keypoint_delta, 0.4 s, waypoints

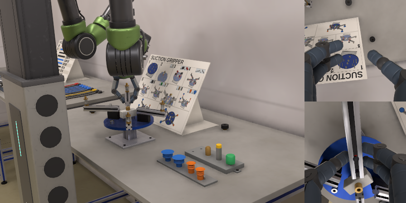R -115 348 1423, 6 99 9, 100 -6 7, 14, tips 0 -15 145, 12 16 147, -12 16 146. L -122 142 1705, 0 100 0, -33 0 94, 36, tips 0 27 145, 12 -26 147, -12 -26 147. Base. Camera 490, -1 25 97, 100 5 0

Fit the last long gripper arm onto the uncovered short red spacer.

R499512500515499501487501499t500519492i500479490m500481492 L500500500498500505501500496t500500500i500500500m500500500 B500500500
